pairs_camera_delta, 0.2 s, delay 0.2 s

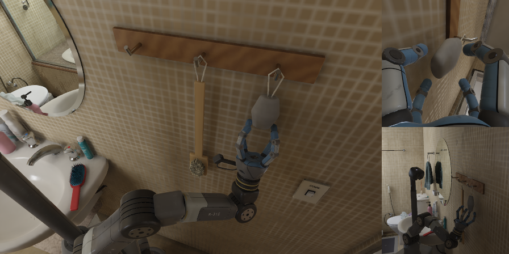R 168 6 539, 13 -93 -34, 45 37 -81, 67, tips 0 -40 123, 40 0 123, 0 40 123, -40 0 123. Camera 1781, -2 -69 -72

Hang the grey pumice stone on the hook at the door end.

position x=-22 y=+43 z=-47 rotation rx=-11.3 ry=-2.7 rz=+2.2 grip=+1 thumb thumb_x=+0 thumb_y=-1 thumb_z=+0 middle middle_x=+0 middle_y=+0 middle_z=+0 ring ring_x=-1 ring_y=+0 ring_z=+0
